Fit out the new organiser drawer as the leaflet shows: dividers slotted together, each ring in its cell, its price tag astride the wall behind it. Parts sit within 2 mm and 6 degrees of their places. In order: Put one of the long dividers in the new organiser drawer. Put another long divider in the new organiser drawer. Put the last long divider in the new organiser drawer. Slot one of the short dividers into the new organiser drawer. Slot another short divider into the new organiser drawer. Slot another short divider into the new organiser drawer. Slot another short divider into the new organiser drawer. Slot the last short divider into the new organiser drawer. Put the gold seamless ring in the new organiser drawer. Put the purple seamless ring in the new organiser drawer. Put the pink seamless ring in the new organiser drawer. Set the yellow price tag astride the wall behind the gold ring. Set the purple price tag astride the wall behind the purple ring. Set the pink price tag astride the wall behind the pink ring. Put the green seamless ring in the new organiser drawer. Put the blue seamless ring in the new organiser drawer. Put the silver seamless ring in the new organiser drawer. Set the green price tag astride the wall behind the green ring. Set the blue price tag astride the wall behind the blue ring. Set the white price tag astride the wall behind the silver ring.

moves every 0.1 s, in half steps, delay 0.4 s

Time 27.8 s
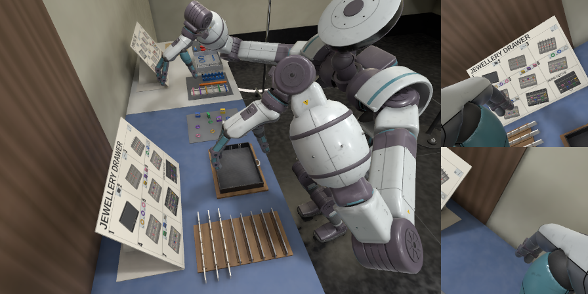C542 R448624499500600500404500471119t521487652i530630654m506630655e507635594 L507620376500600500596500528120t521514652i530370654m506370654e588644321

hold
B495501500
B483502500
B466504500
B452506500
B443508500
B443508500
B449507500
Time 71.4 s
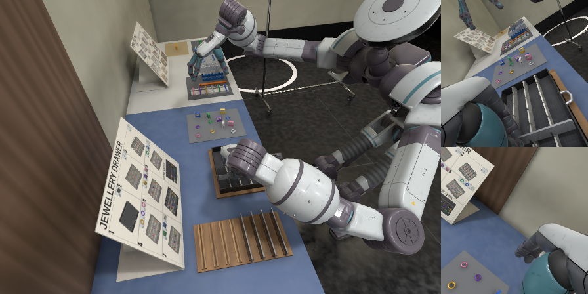C542 R481624504500600500404500471119t521486652i530630654m506630655e540635600 L502668401495599509537510407000t522452653i525434655m509444579e607663340

L500508500
L500506500
L500506500
L500504500
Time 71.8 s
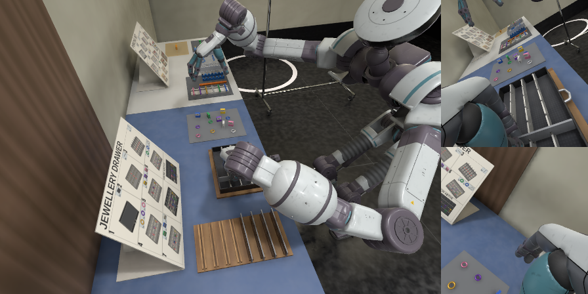C542 R481624504500600500404500471119t521486652i530630654m506630655e540635600 L502671401499600509537509408000t522452653i525434655m509444579e606663341

hold
hold
hold
hold
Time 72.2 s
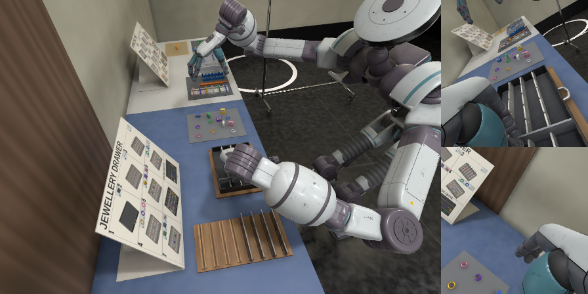C542 R481624504500600500404500471119t521486652i530630654m506630655e540635600 L502672401499600509537509408000t522452653i525434655m509444579e606664341

L501506501500500506500
L503512500500500508500
L503514500
L500508500
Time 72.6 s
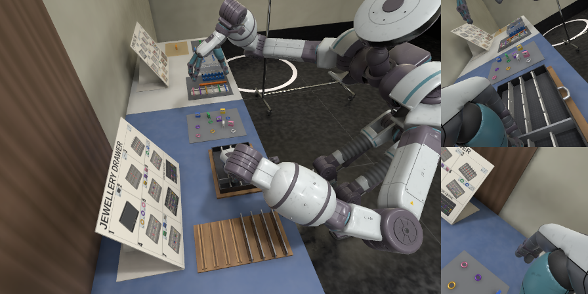C542 R481624504500600500404500471119t521486652i530630654m506630655e540635600 L502672401499600509537509408000t522452653i525434655m509444579e606664341

L499504501
hold
hold
Lt503490497i501510496
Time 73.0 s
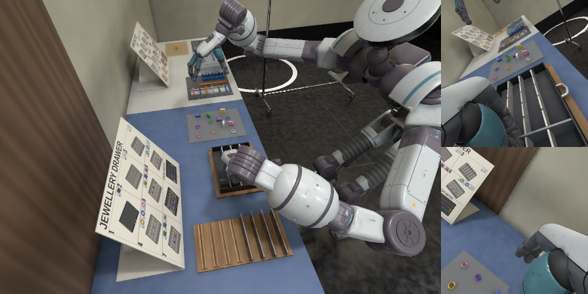C542 R481624504500600500404500471119t521486652i530630654m506630655e540635600 L502674401496599509537510408000t522452653i525434655m509444579e609665340

hold
Lt502495498i501505498
Lt499500500i501500500
Lt500501500i500499500
hold
Lt500501500i499499500
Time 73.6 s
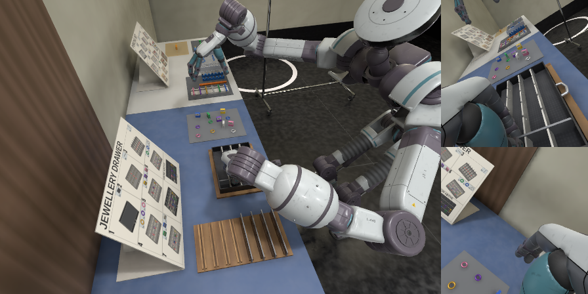C542 R481624504500600500404500471119t521486652i530630654m506630655e540635600 L502675401496599509537510408000t522452653i525434655m509444579e608666340

Li500499500
Lt501504500i500496500
hold
Lt500503500i499496500m500501502
Li499497500m500499505
L500488497500498500500t499500500m500500506
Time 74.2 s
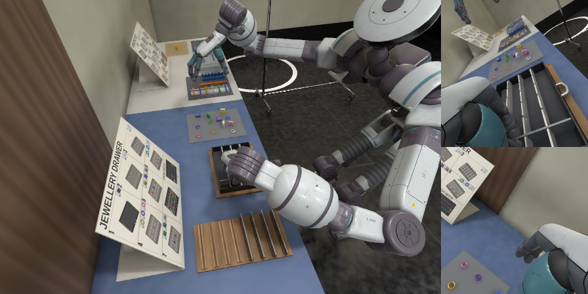C542 R481624504500600500404500471119t521487652i530630654m506630655e540635600 L502675401496599509537510408000t521455653i525432655m509444579e608666340

L501468493500496500500i500498500m500504507
L503458481499486499500i500499500m500502507
L506468464499474499500m500500506
L506484452499464499500m500498504
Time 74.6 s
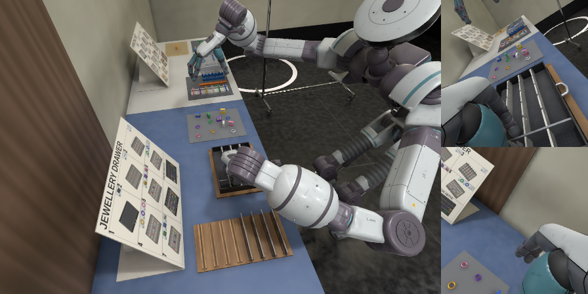C542 R481624504500600500404500471119t521486652i530630654m506630655e540635600 L502675401496599509537510408003t522458653i524427655m509444582e608666340

L506492449500462497500m500500503
L506498449500460497500m500500502
L505500450499460499500e547488470
L506502449499460499500e545486471
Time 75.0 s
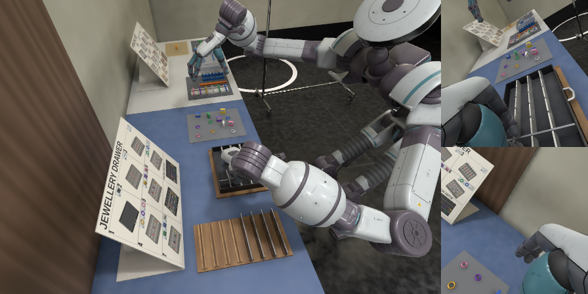C542 R481624504500600500404500471119t521487652i530630654m506630655e540635600 L503668396495600508548509413002t521458653i524426655m509446591e610663338

L506500449499462499500e543486474
L506500449499462499500
L506500449499462499500
L506500449499460499500
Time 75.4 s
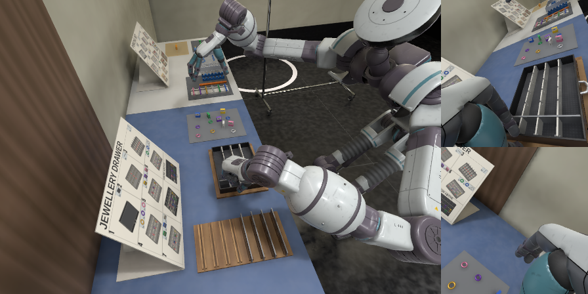C542 R481624504500600500404500471119t521486652i530630654m506630655e540635600 L504668386495600506570508429002t521458653i524426655m509446593e619661332

L505500450499460499500
L505498450499462499500
L506500449500462497500
L506500449500462497500
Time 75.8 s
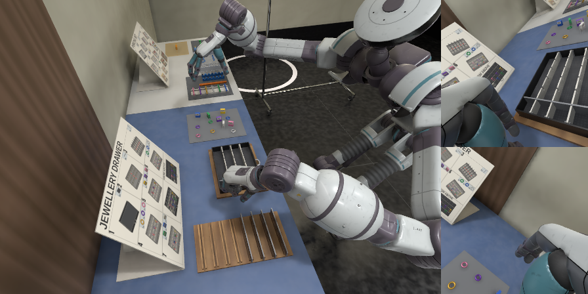C542 R481624504500600500404500471119t521486652i530630654m506630655e540635600 L505668375496600504587506451002t521458653i524426655m509446593e627659328

L506502449497462497500
L505500447497460497500
L505500447497460497500
L505500450497462497500
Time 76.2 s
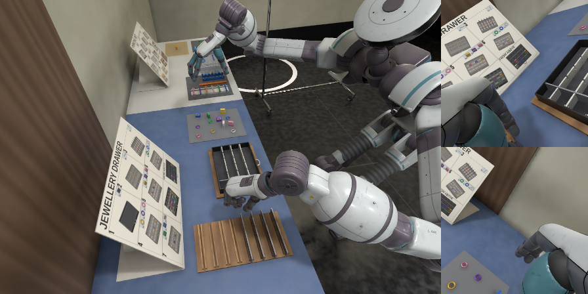C542 R481624504500600500404500471119t521486652i530630654m506630655e540635600 L507668365497600503597504476002t521458653i524426655m509446593e633657325

L505500450497462497500e512486492
L506500452499462499500
L505498453499464499500
L504502463497472497500
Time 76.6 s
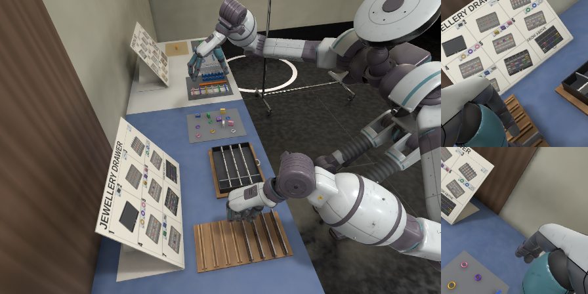C542 R481624504500600500404500471119t521486652i530630654m506630655e540635600 L508668354498600502600502504002t521458653i524426655m509446593e637655323

L502500472497478497500
L501502484499486499500
L501500493
hold
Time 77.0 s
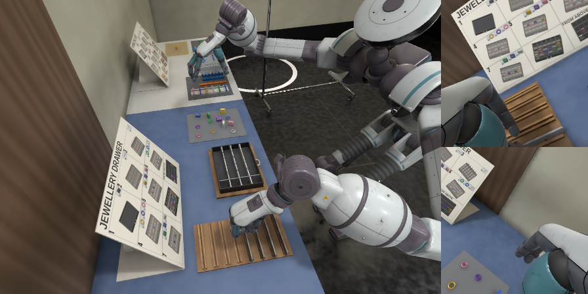C542 R481624504500600500404500471119t521486652i530630654m506630655e540635600 L509667345499600501596501529002t521458653i524426655m509446593e639653322

hold
hold
L500512500
L499524499500502500500
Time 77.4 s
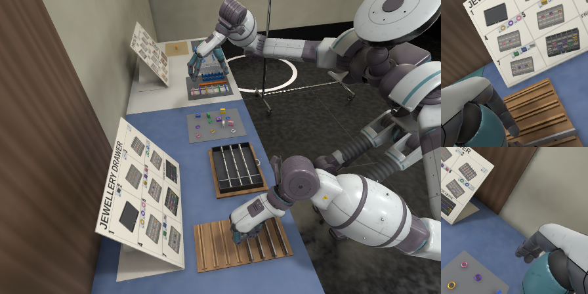C542 R481624504500600500404500471119t521486652i530630654m506630655e540635600 L510668342500600500593500537002t521458653i524426655m509446593e639653322

L499532499
L499530499
L500524500
L501516501
L501510501
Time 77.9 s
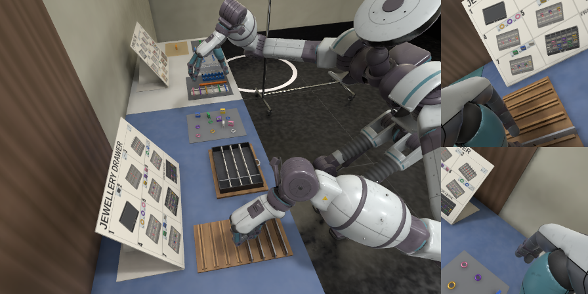C542 R481624504500600500404500471119t521486652i530630654m506630655e540635600 L510670342500600500593500536002t521458653i524426655m509446593e639654322

hold
hold
hold
Li500501500
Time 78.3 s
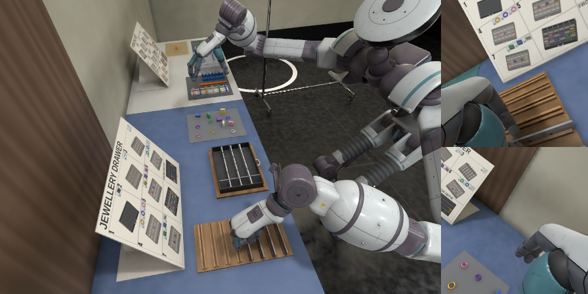C542 R481624504500600500404500471119t521487652i530630654m506630655e540635600 L510675342500600500593500536002t521458653i524426655m509446593e640655322

Lt500496500i500504500
hold
Li500505500
Lt500497500i500505500
Lt500497500i500505500
L500496500t500497501
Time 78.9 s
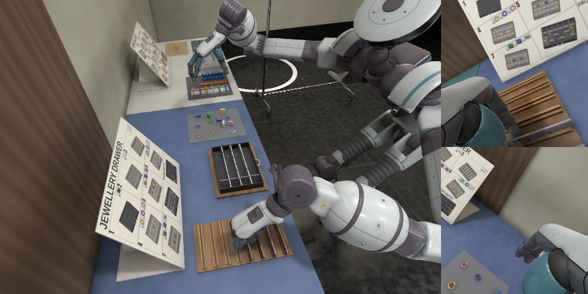C542 R481624504500600500404500471119t521486652i530630654m506630655e540635600 L510675342500600500593500536000t521457653i524427655m509446593e641656322

L500478500t501499500i501503499
L499458501500502500500t501494498i501507497m500500497
L498444514500510500500t501490496i502511496m500501496
L497446530500520500500t501489496i502511496m500501496
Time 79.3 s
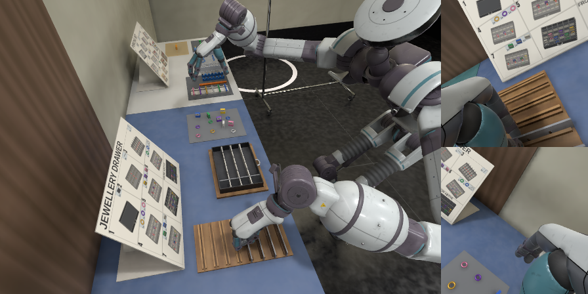C542 R481624504500600500404500471119t521487652i530630654m506630655e540635600 L510675342500600500593500536000t521453653i525432656m509446593e641656322

L494460546499530501500t501489496i502512496m500500496e486486501
L493480556500536503500m500500496
L493494561500540503500m500500496
L493500561501540501500m500500496
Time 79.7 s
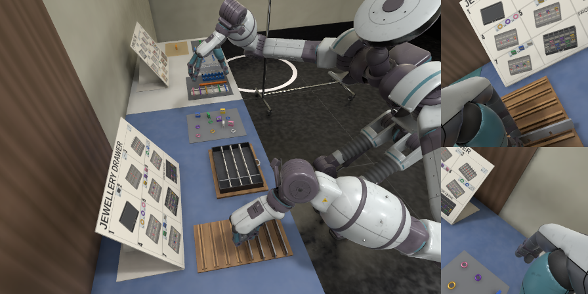C542 R481624504500600500404500471119t521486652i530630654m506630655e540635600 L510668342500600500594500533000t521452653i525434655m509446590e639654322

L493500561501540501500
L493500561503540503500m500500496
L494500563503542503500
L494500560501542501500
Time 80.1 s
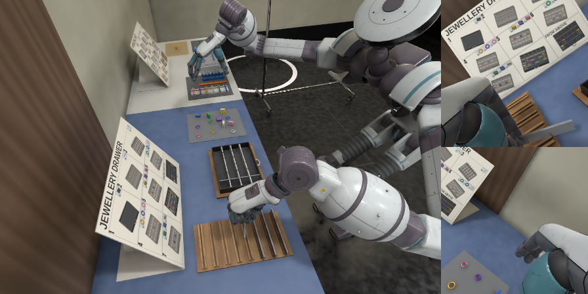C542 R481624504500600500404500471119t521486652i530630654m506630655e540635600 L508663353498600500599502511000t521452653i525434655m509446585e636653323

L493500561500540503500m500499498
L493500561500540503500e471506514
L493500561503540503500e470506515
L493498561501540501500e464506519
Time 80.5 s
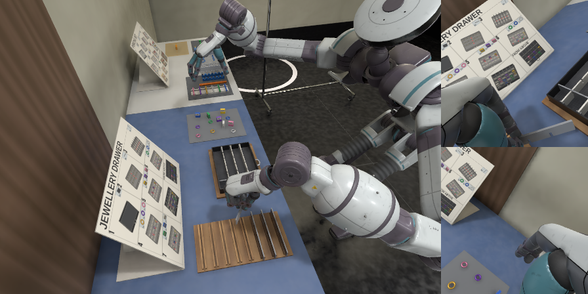C542 R481624504500600500404500471119t521486652i530630654m506630655e540635600 L506663365497600501598503482000t521452653i525435655m509446581e632655325

L493500561501540501500e461510522
L491500563501542501500e457510523
L490500561501542501500
L493500561501540501500
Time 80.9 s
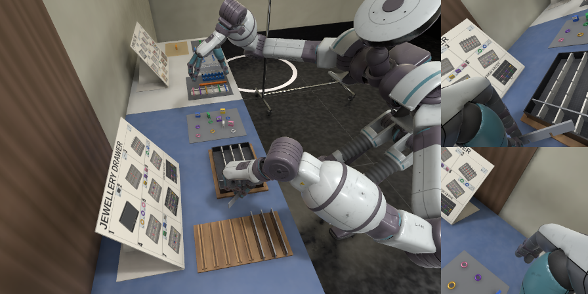C542 R481624504500600500404500471119t521486652i530630654m506630655e540635600 L505663378495600502589505455000t521452653i525435655m509445579e626656327

L493500561501540501500
L493502561501540501500
L493502561500540503500
L493504558500538503500
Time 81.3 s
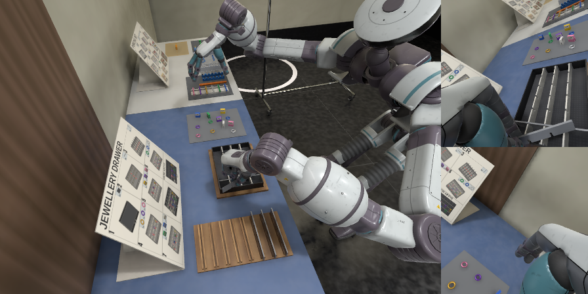C542 R481624504500600500404500471119t521487652i530630654m506630655e540635600 L503663390495600503573506432000t521452653i525435655m509445579e617658332

L494512546501530501500
L497518530500520500500
L499514513500510500500
L499504504
